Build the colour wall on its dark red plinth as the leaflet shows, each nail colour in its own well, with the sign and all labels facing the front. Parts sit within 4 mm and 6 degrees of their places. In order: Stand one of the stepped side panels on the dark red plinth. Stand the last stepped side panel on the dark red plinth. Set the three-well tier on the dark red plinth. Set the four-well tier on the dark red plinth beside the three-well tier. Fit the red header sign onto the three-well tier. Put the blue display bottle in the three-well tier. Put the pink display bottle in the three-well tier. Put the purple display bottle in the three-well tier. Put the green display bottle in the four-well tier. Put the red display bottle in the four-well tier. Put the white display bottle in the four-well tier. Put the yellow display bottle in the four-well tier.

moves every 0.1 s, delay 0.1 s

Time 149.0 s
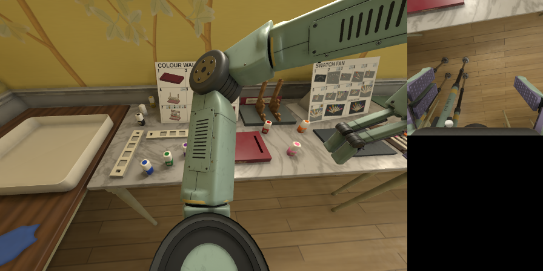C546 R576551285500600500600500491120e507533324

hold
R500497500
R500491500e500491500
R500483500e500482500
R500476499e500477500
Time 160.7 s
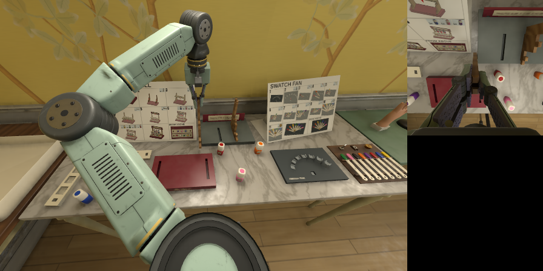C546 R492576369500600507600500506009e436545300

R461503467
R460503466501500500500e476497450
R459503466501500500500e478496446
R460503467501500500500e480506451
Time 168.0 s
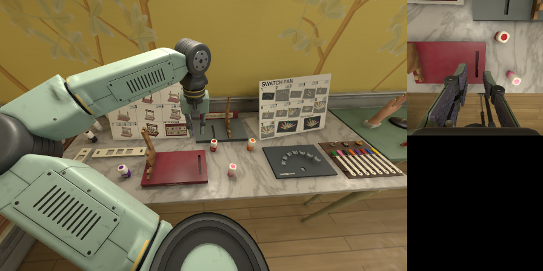C546 R493586341500600502600500506026e425540281

hold
hold
hold
hold
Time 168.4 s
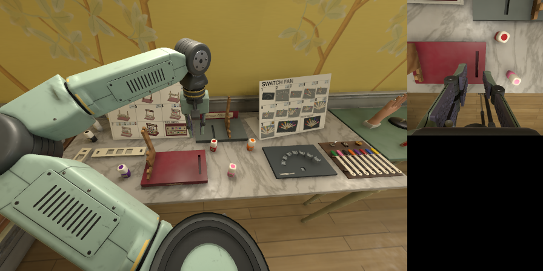C546 R493586341500600502600500506026e426539280

hold
R506498509500500500508
R512497519e509506524
R518496529e515511537
R521494536
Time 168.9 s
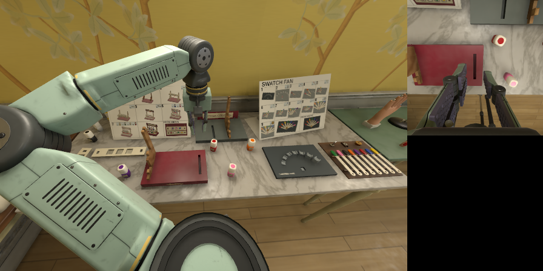C546 R496585345500600502600500506031e428540285

R525493539500500500500
R526493541
R527493542
R527493540
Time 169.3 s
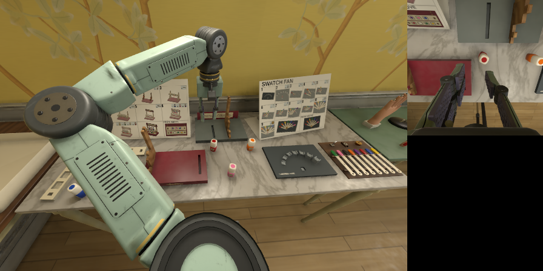C546 R506583362500600500600500506034e440541302

R527493540501500500500
R526493540
R525495542
R525497543501501500500
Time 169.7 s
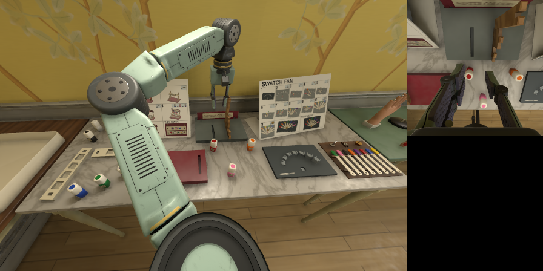C546 R518580379500600500600500506034e457541316

R526497542
R525498538501500500500
R519499528
R513500519
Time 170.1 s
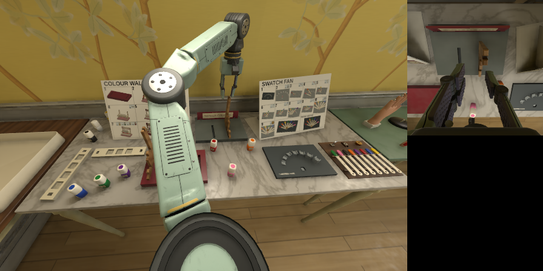C546 R529578397500600499600500505034e479543326

R506500511
hold
hold
hold
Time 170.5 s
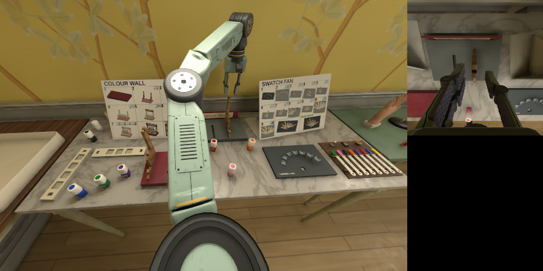C546 R533579402500600500600500506034e487544328

R500500500500500500500
R500500500
R499505500
R498513501
